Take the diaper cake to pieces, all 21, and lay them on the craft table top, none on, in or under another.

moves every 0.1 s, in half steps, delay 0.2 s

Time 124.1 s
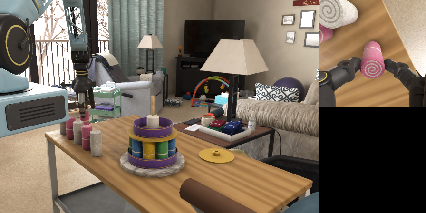C514 R410591603501600500490500599038t500468676i530606672m500529678r470608670e418434528

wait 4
Rt500507498m500489497
Rt500502499i500501500m500496499
Rt500499500m500501500
hold
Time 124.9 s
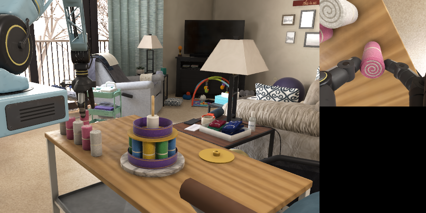C514 R410591603501600500490500599038t500468676i530606672m500529678r470608670e418433528

Rt500499500i500500501m500501500
Rt500499500
Rt500497500i500499501m500503500
Rt500493500i500507495m500508500r500506496
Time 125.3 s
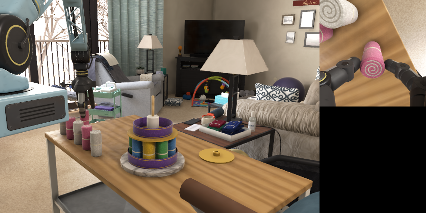C514 R410591603501600500490500599041t500466676i530607671m500531678r470608670e418433528

Rt500491500i500512493m500509500r500508494
Rt500494500i500517488m500507500r500512491
Ri500512491r500511491
Ri500508494r500509493
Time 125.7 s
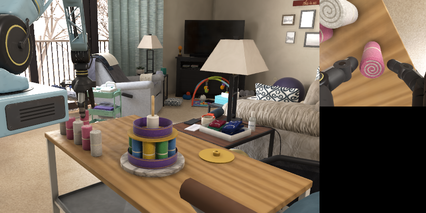C514 R410591603501600500490500599055t500459676i530608670m500538678r470613667e418433528

Ri500508493
Ri500507494r500503497
Ri500505496r500502498
Ri500505496
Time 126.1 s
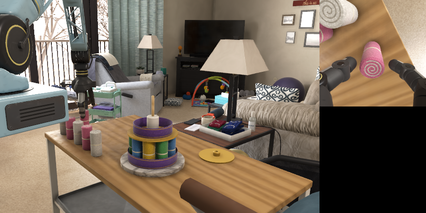C514 R410591603501600500490500599059t500458676i530621661m500540678r470623659e418433528

Ri500503497r500501499
hold
R498494499t500497500i500501499m500502500
R498482499i500503497
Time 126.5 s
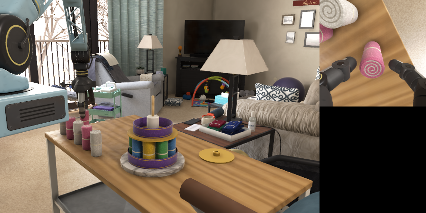C514 R410591603501600500490500599059t500458676i530624658m500540678r470624657e418433528

R498462499m500502500
R501444498t500499500
R507432493
R518426486
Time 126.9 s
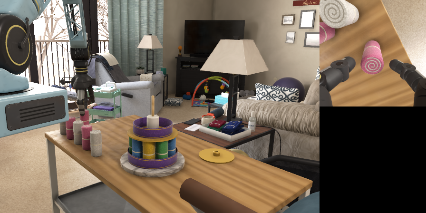C514 R409586603501600500490500599063t500456676i530622659m500542678r470624657e417431526

R533430467
R552440449
R564450432
R571454426
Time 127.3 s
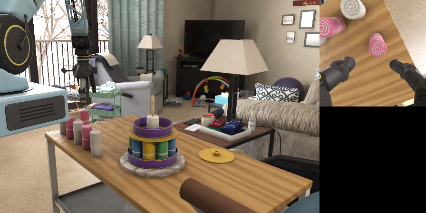C514 R414572598501600501490499599063t500456676i530622659m500542678r470624657e419422518

R570454420
R570456417
R570456420
R572458424
